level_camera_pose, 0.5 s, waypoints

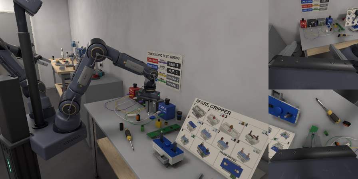R 88 426 937, -1 100 0, -86 -1 51, 7. L -677 213 1357, 87 43 22, 22 5 -97, 110. Base. Camera 1497, 0 30 95, 100 0 0
R522607484499600500414499551007 L331553589587543522522505403110 B500500500

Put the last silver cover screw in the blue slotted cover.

R534618451499600500414500551000
